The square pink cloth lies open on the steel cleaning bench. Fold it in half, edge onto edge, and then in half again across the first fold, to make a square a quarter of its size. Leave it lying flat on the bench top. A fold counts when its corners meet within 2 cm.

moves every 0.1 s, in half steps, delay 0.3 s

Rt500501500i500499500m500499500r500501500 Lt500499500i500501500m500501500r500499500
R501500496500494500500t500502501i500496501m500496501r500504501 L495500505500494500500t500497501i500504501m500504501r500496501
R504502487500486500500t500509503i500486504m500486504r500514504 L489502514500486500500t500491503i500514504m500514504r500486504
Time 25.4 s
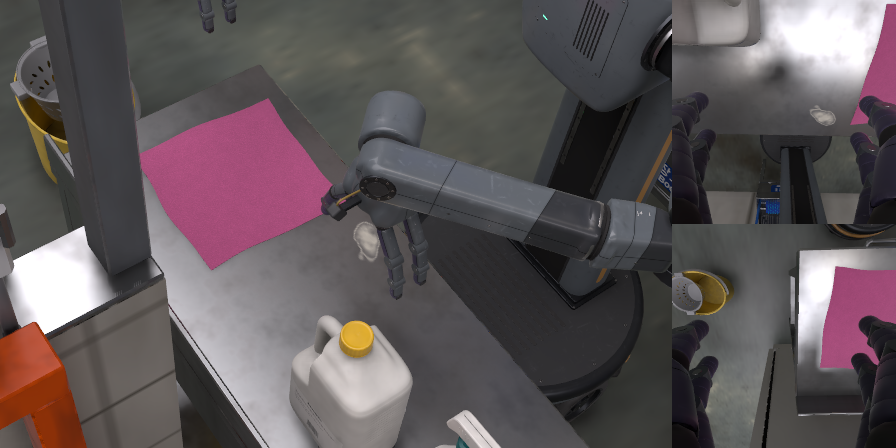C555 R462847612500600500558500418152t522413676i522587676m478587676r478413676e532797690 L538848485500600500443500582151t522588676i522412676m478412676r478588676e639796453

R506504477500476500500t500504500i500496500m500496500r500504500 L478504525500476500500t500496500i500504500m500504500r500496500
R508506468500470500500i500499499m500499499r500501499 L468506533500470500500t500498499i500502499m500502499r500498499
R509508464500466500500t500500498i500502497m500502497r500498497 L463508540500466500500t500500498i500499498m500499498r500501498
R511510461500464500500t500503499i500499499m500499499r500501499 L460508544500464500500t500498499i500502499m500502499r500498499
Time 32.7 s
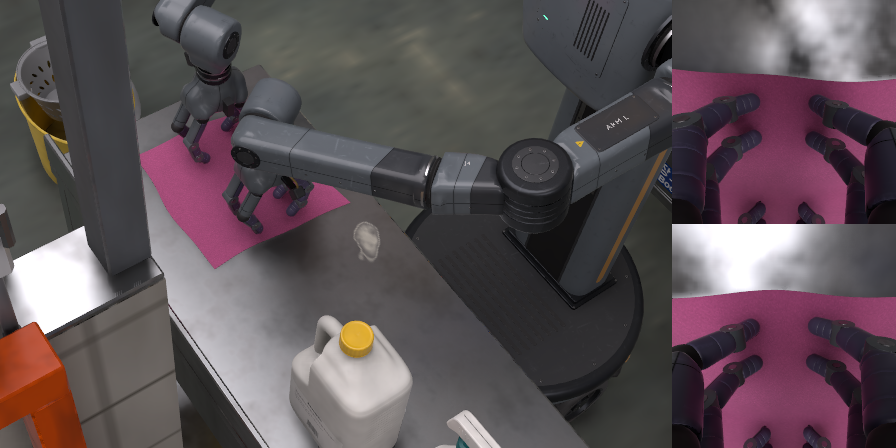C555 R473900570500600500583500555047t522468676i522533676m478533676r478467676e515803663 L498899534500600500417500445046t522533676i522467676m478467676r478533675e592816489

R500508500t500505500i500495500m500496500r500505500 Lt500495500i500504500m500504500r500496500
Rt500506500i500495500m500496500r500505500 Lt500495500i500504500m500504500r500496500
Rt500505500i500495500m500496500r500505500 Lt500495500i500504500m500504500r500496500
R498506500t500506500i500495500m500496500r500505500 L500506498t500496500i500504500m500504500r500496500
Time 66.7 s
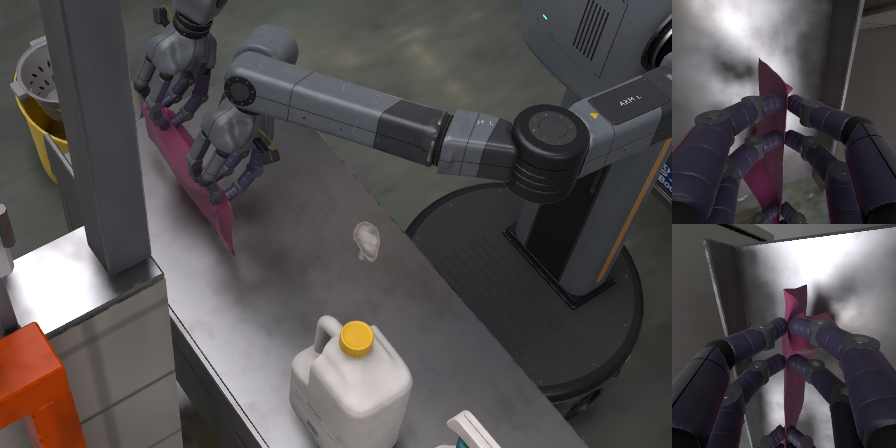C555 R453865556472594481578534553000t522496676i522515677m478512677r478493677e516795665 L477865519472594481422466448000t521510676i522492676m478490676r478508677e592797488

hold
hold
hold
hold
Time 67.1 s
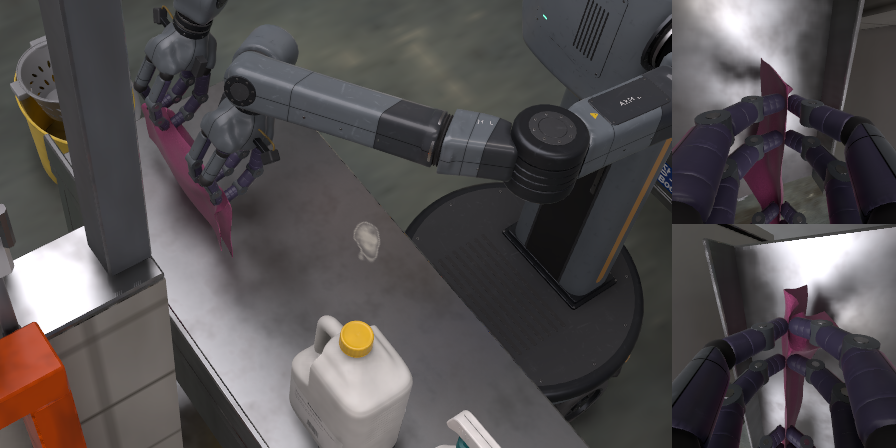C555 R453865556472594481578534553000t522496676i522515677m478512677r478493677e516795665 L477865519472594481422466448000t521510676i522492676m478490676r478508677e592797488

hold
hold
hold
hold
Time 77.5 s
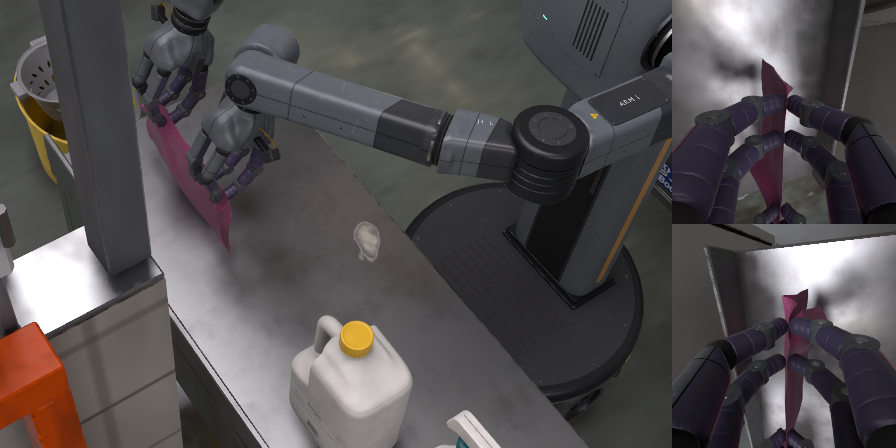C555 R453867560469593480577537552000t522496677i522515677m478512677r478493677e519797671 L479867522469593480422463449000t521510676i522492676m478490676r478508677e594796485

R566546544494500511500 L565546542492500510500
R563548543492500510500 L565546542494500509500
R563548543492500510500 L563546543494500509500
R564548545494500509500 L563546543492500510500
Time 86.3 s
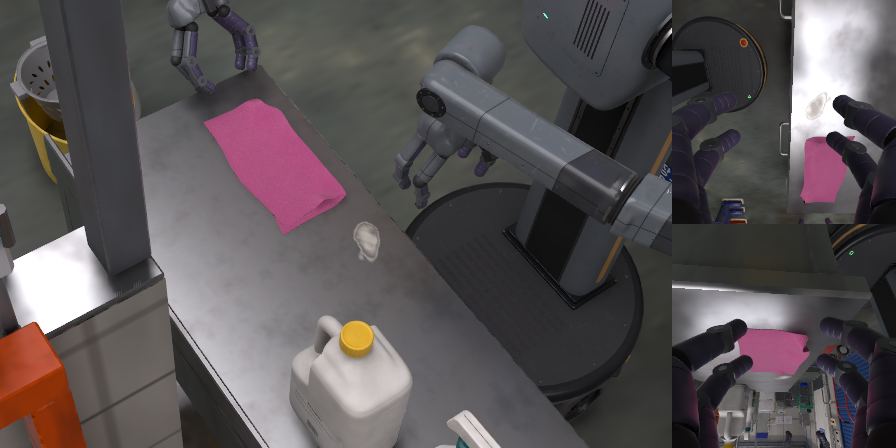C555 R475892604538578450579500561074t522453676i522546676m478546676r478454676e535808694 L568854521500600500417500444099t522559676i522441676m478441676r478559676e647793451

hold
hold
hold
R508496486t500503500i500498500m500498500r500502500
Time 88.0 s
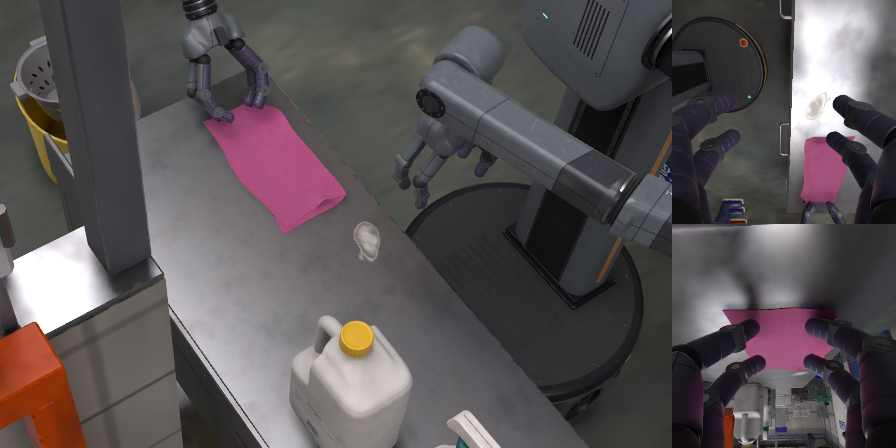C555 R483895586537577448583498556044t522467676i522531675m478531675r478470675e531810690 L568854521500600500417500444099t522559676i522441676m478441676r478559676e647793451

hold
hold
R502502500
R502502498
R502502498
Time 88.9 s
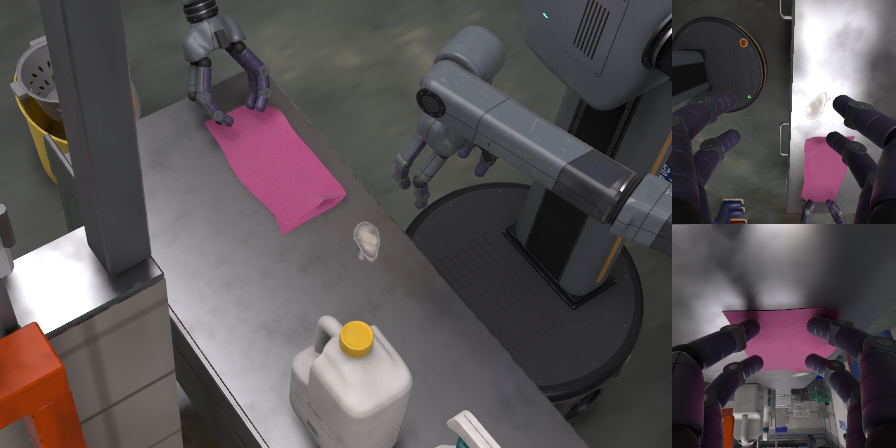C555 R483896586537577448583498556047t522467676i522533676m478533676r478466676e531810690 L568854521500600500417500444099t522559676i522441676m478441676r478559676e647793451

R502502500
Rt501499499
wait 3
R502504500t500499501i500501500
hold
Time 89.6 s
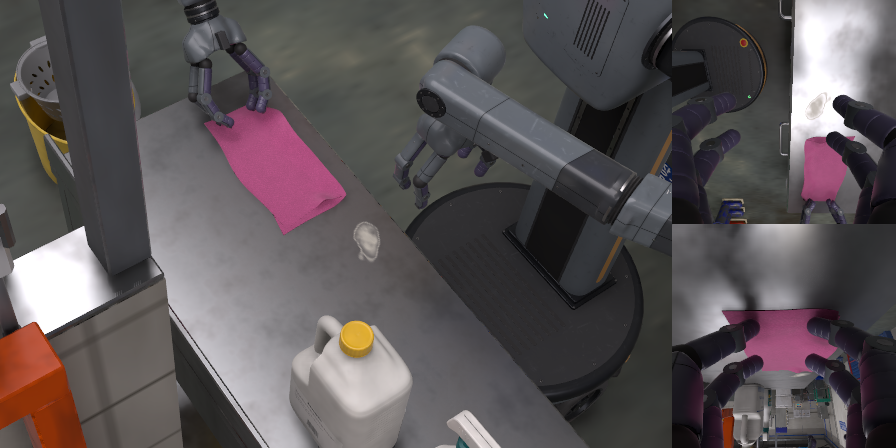C555 R483896585537577448583499556048t522466675i522533676m478533676r478466676e531810690 L568854521500600500417500444099t522559676i522441676m478441676r478559676e647793451

R502504500
hold
R502506500
hold
hold
Rt500499501
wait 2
Rt500505500i500496500m500495500r500505500
hold
Rt500506500i500495500m500495500
Rt500506500i500495500m500495500r500505500
Rt500505500m500495500
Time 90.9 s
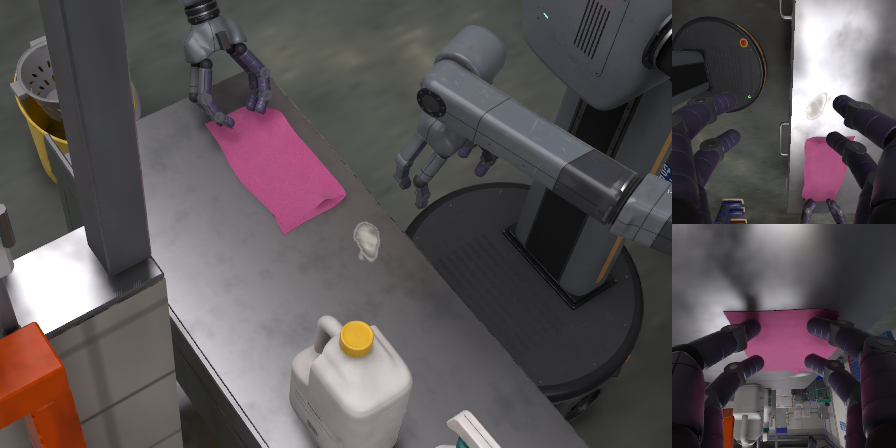C555 R483896585536577447583499556042t522470676i522531676m478530676r478470676e531810690 L568854521500600500417500444099t522559676i522441676m478441676r478559676e647793451

Rt500505500i500496500m500495500r500504500
Rt501505500i500496500m500495500r500504500
R502506500t501505500i500496500m500495500r500504500
Rt501505500i500496500m500495500r500504500
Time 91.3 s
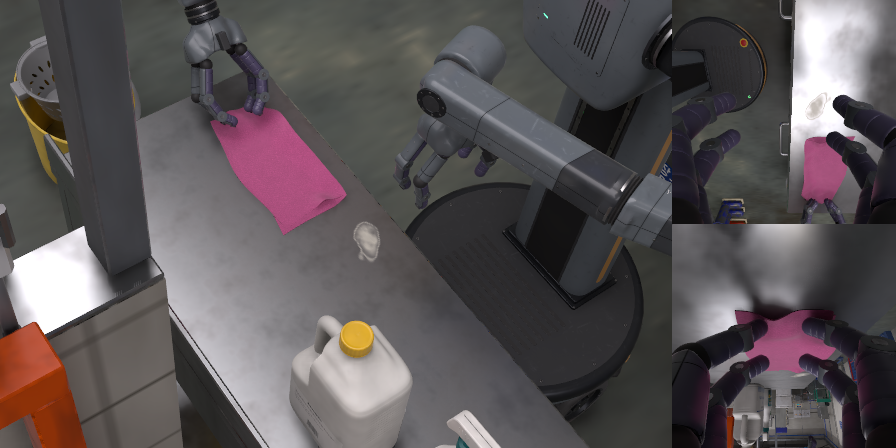C555 R483896585537577447583499556032t521476676i522527676m478524676r478474676e531810690 L568854521500600500417500444099t522559676i522441676m478441676r478559676e647793451

Rt500505500i500495500m500495500r500504500
Rt500505500m500495500r500504500
Rt500506500i500495500m500495500r500504500
Rt500506500i500494500m500495500r500504501
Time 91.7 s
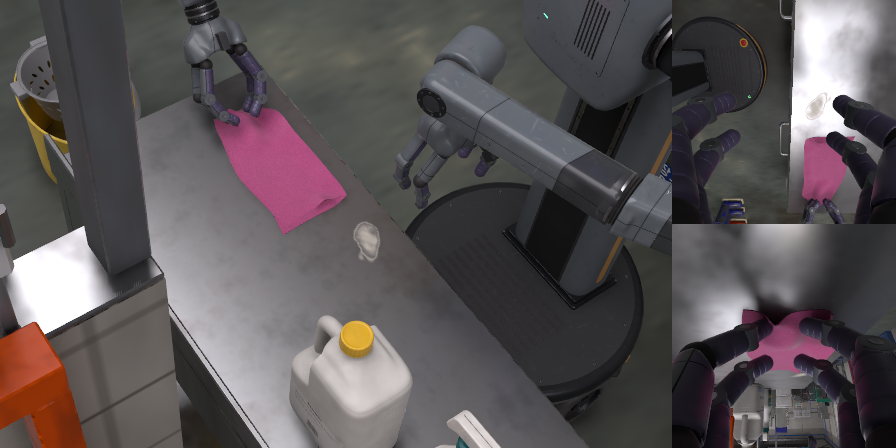C555 R483896585537577447583499556025t522481676i522525676m478518676r478479676e531810690 L568854521500600500417500444099t522559676i522441676m478441676r478559676e647793451

Rt501501499i500499499m500495499r500504500
Ri500499499m500494500r500505500
Rm500495500r500506500
R500506502i500499500m500495500r500505500
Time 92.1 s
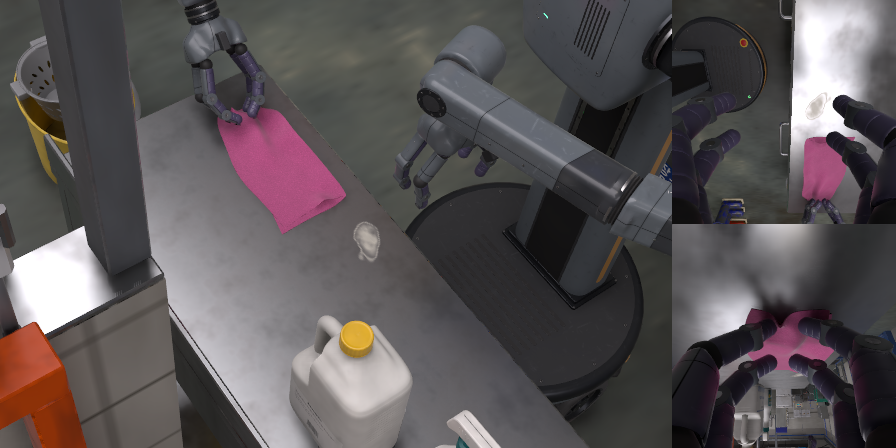C555 R483896585537577447583499556021t522484677i522524677m478513676r478484676e531810689 L568854521500600500417500444099t522559676i522441676m478441676r478559676e647793451

Rm500495500r500505500
Rm500495500r500506500
R502508502m500495500r500506500
Ri500499500r500507499
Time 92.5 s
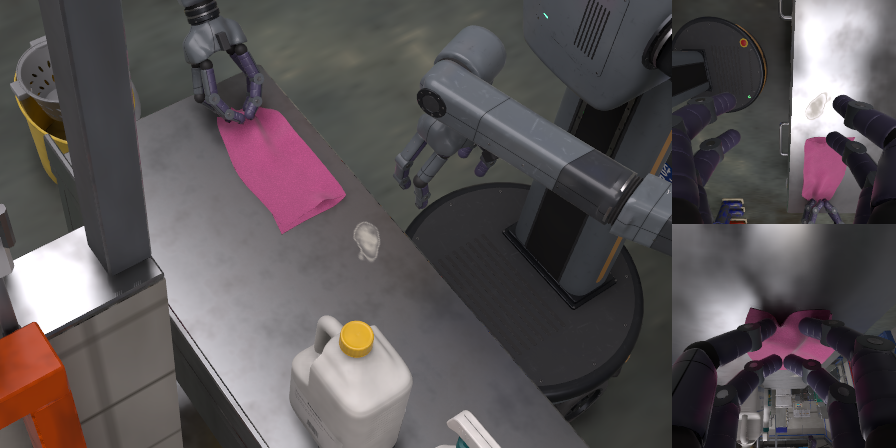C555 R483896585537577447583499556022t522484676i522525676m478507676r478489676e531810689 L568854521500600500417500444099t522559676i522441676m478441676r478559676e647793451

Ri500498500m500496498r500505498
Rt500510496i500485495m500483491r500517491
Rt500519492i500472489m500470483r500530483
Rt500524488i500464483m500462476r500537476
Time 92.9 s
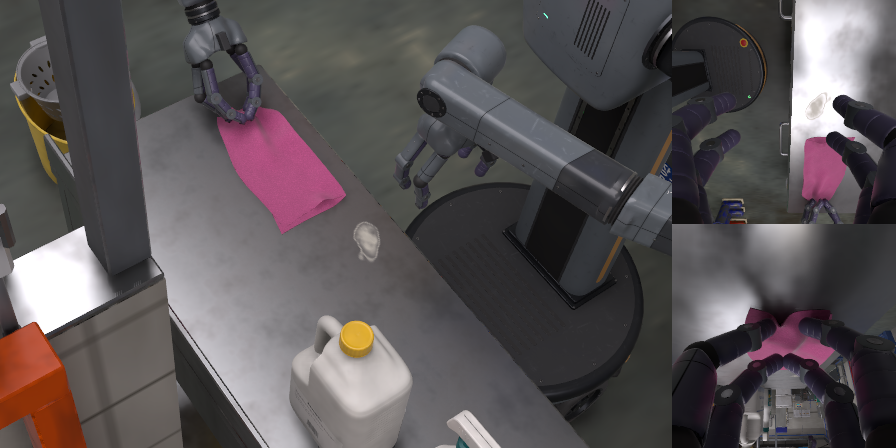C555 R484896585537577447583499556022t522484676i522525676m478507678r478491678e531810689 L568854521500600500417500444099t522559676i522441676m478441676r478559676e647793451

Rt500518491i500473487r500537477
R502506500i500474487
hold
hold
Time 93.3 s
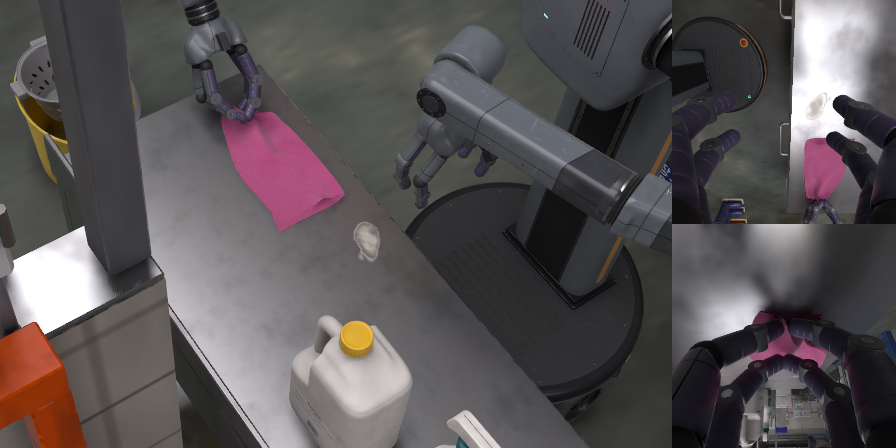C555 R484896585537577447583499556003t522492672i522514673m478505676r478492676e531810690 L568854521500600500417500444099t522559676i522441676m478441676r478559676e647793451

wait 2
R504494497
R503482495500500498500
R503474493m500463476
R503468493r500538477
R503466493
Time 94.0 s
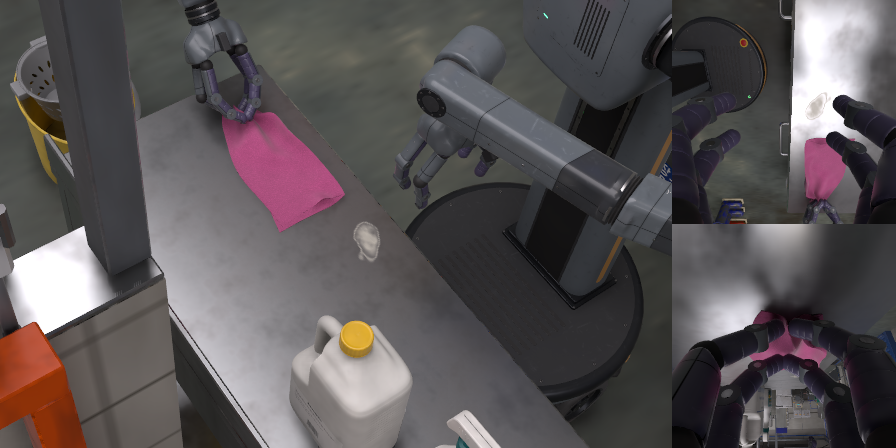C555 R484895584537577448583498556002t522493672i522514673m478505676r478492676e531810690 L568854521500600500417500444099t522559676i522441676m478441676r478559676e647793451

R503468493
R503474495
R501482496
R500490498
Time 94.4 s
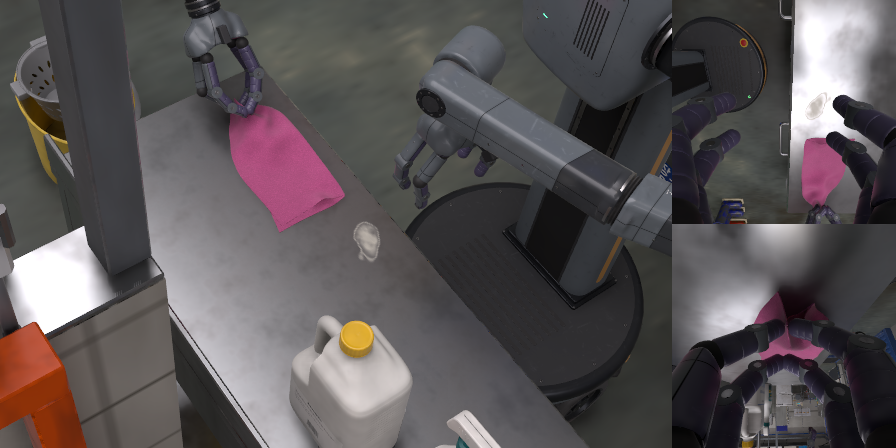C555 R484889583537577447583498556002t522493672i522514673m478505676r478493676e532809691 L568854521500600500417500444099t522559676i522441676m478441676r478559676e647793451

hold
hold
hold
hold
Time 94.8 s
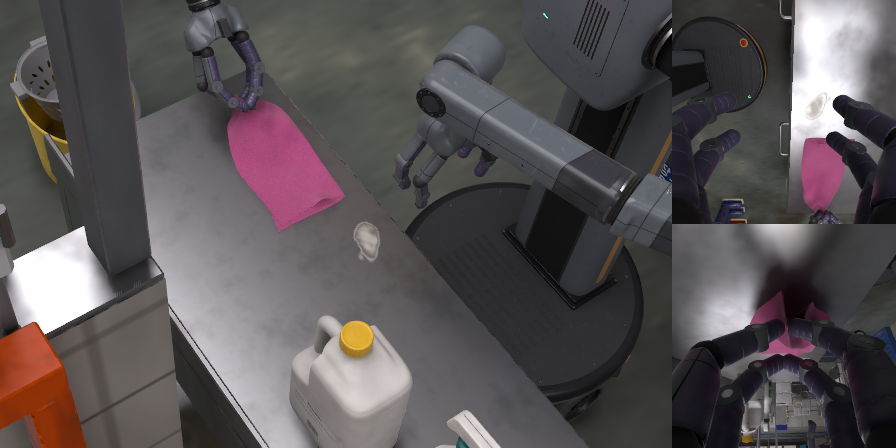C555 R484885582537576447583498556002t522493672i522514673m478505676r478493676e532809691 L568854521500600500417500444099t522559676i522441676m478441676r478559676e647793451

hold
R493506495
R486512492
R487516496
R493518503
R507520513
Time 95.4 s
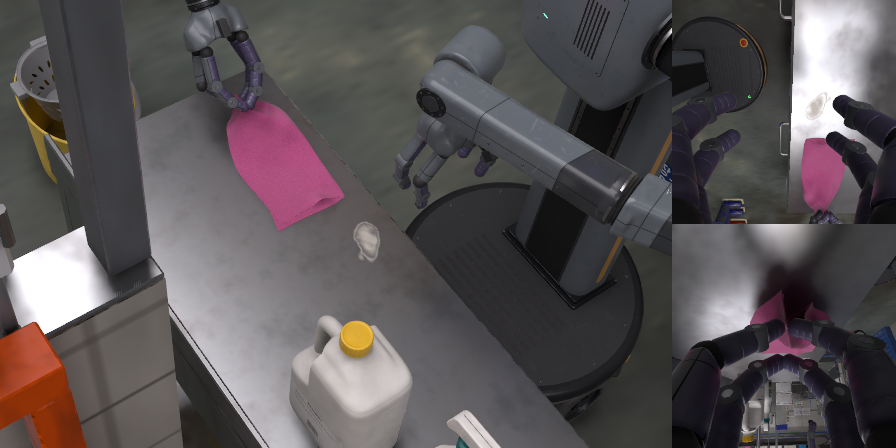C555 R483886582537576447583498556002t522493672i522514673m478505676r478493676e531809689 L568854522500600500417500444099t522559676i522441676m478441676r478559676e647793451

R516522519500500502500
R521522522
R518520519
R506518509
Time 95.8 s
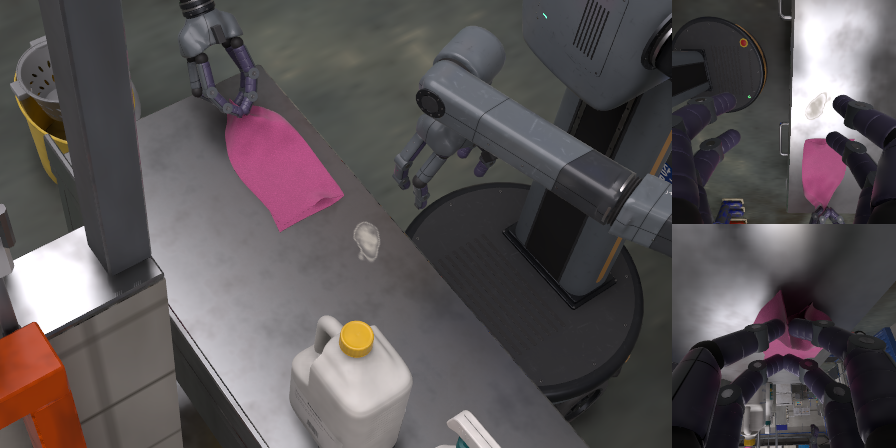C555 R483890583538576448583498556002t522493672i522514673m478505676r478493676e532810690 L568854521500600500417500444099t522559676i522441676m478441676r478559676e647793451

R494516501
R491510498
R494506499
hold
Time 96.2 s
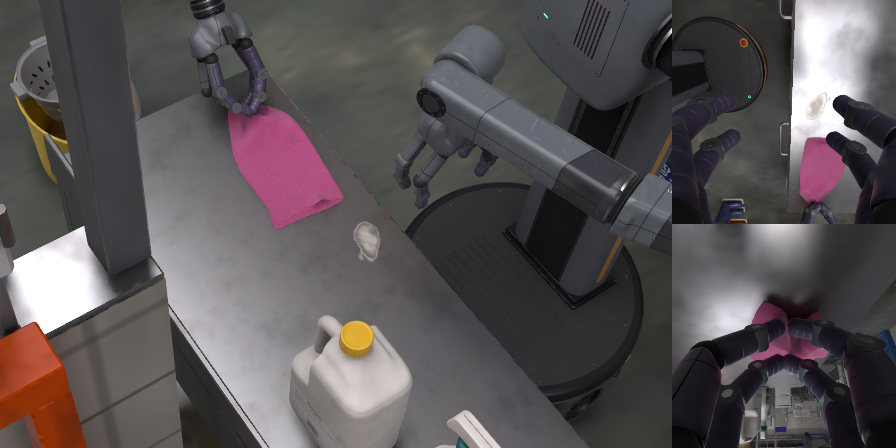C555 R486895586537577447583499556002t522493672i522513673m478505676r478493676e533810691 L568854522500600500417500444099t522559676i522441676m478441676r478559676e647793451

hold
R500500498
hold
hold
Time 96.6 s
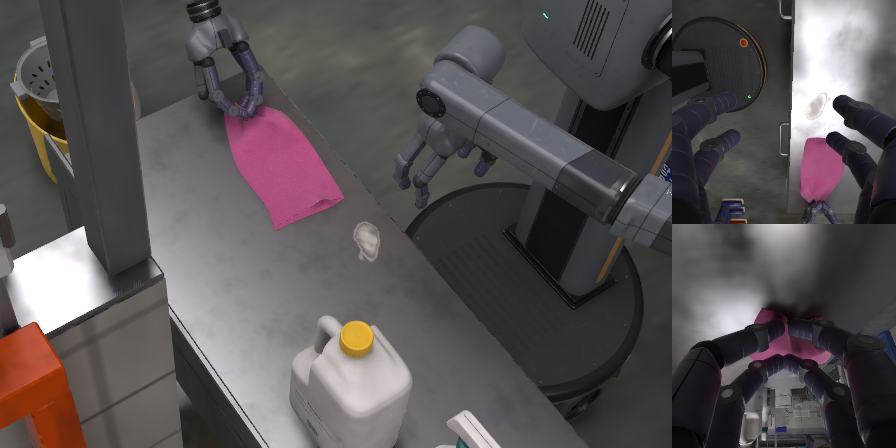C555 R484896586537577448583498556002t522493672i522514673m478505676r478493676e532810691 L568854521500600500417500444099t522559676i522441676m478441676r478559676e647793451

R502502500
hold
R502504498
hold
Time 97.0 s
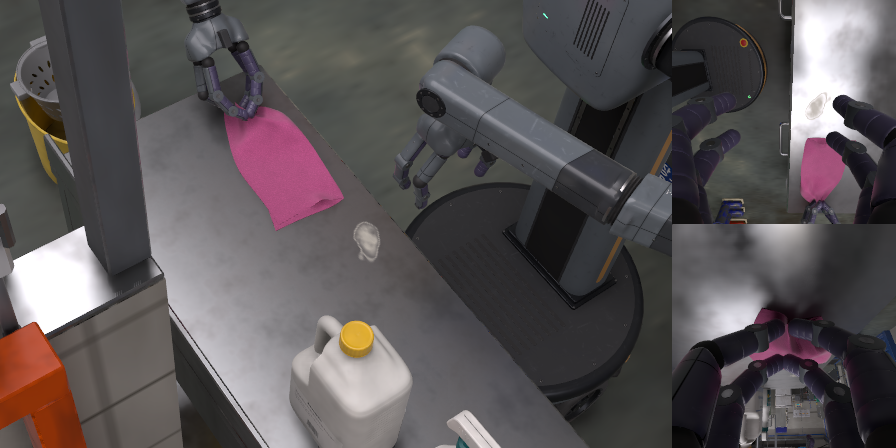C555 R484896586537577448583499556002t522493672i522514673m478505676r478493676e532810691 L568854521500600500417500444099t522559676i522441676m478441676r478559676e647793451

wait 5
Rt500513493i500478489m500468480r500532480
Rt500497499i500494497m500491492r500510492
Rt500479503i500514502m500519499r500483499
Rt500474504i500521504m500529500r500473500
Rt500477503i500523504m500527502
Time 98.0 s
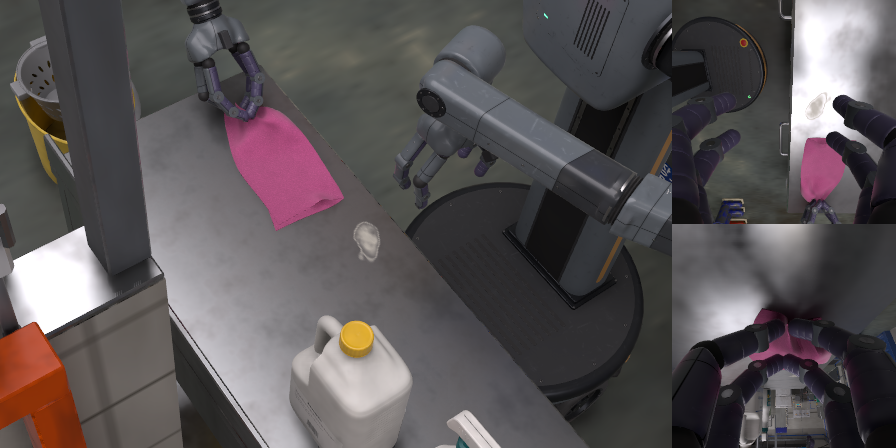C555 R485896586537577448583499556002t522493672i522514673m478505676r478492676e532810691 L568854521500600500417500444099t522559676i522441676m478441676r478559676e647793451

Rt500486502i500512502
R500502500t500491501i500504500
hold
hold
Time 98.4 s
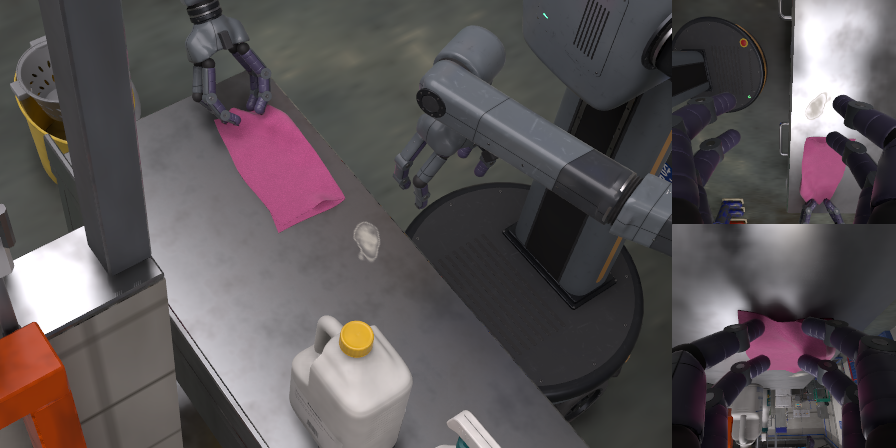C555 R485896586537577448583499556043t522469676i522531676m478529676r478471676e532810691 L568854521500600500417500444099t522559676i522441676m478441676r478559676e647793451

R502504498t500499500i500498500m500498500r500502500
Rt500505499i500494499m500493499r500507499
Rt500509498i500489497m500488497r500511497
Rt500510498i500488497m500488497r500512497
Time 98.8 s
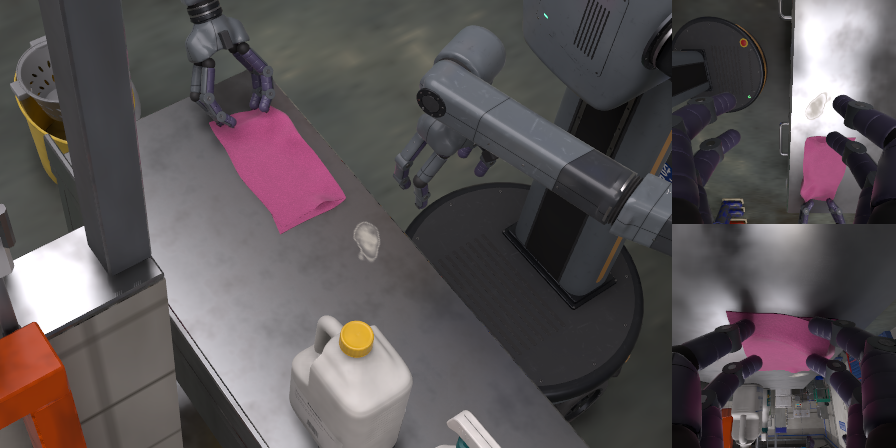C555 R485896586537577447583499556054t522462676i522534676m478534676r478465676e532810691 L568854521500600500417500444099t522559676i522441676m478441676r478559676e647793451

Ri500493499m500493499r500506499
Rt501503501i500498501m500499501
Ri500501501r500499501
Ri500502501r500499501
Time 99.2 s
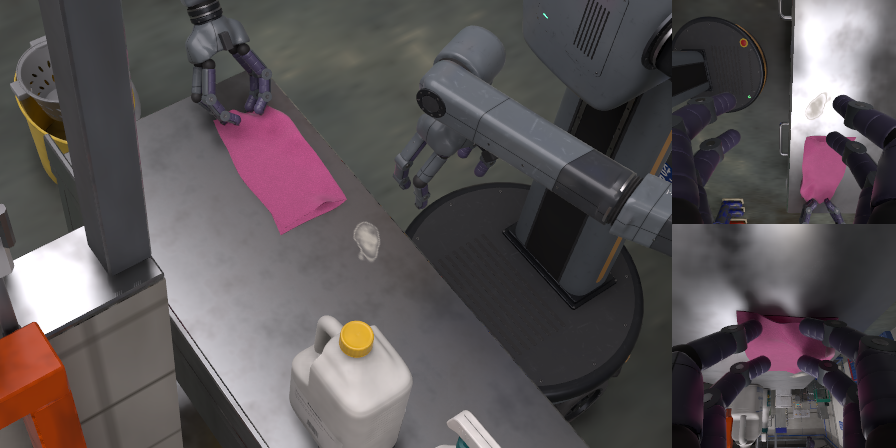C555 R485897585537577447583499556033t521471674i522523673m478522673r478477673e532811690 L568854521500600500417500444099t522559676i522441676m478441676r478559676e647793451

R500500502i500501501r500499501
R495486507500500498500t500498500i500503501m500503501r500497501
R491468516i500504501m500505501r500496501
R485460525500500498500t500490501i500513501m500515501r500486501
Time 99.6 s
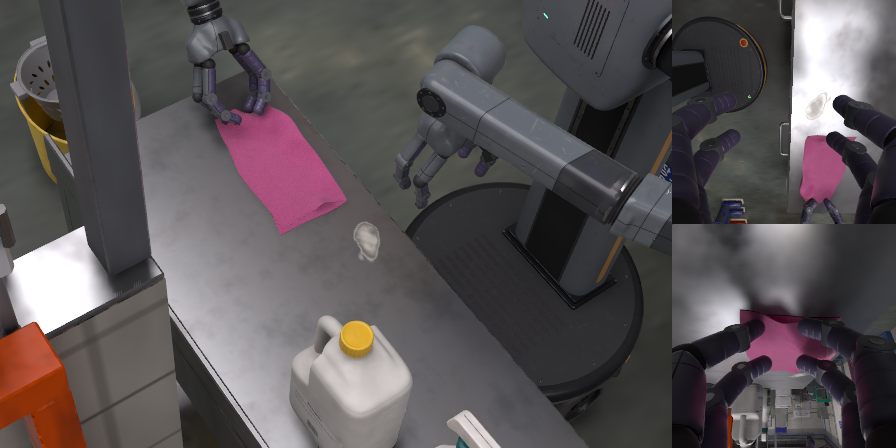C555 R485896586537577447583499556033t522472675i522524675m478523675r478476675e532810691 L568854521500600500417500444099t522559676i522441676m478441676r478559676e647793451

R482462532t500498501i500506501m500506501r500494501
R481472530t500492500i500511500m500511500r500489500
R485480527t500490500i500512500m500512500r500489500
R489490518m500511500
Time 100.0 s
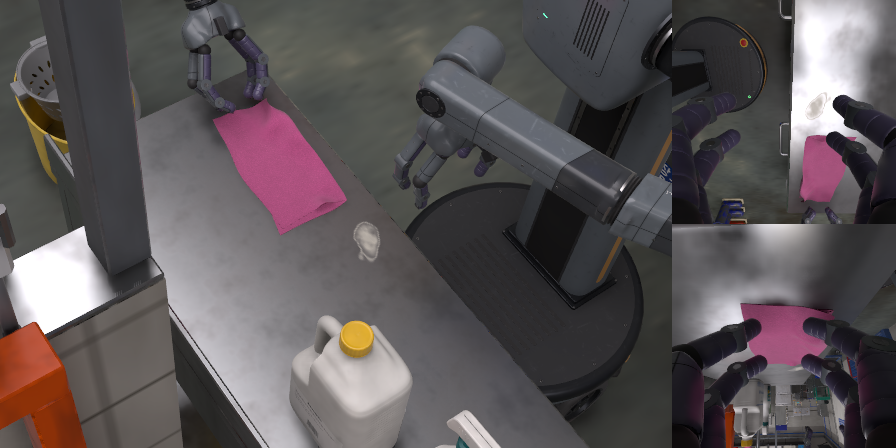C555 R482889591537576447583498556049t522465676i522533676m478533676r478467676e534809693 L568854521500600500417500444099t522559676i522441676m478441676r478559676e647793451

R495496507i500506500r500494500
hold
hold
R524506495500506500500
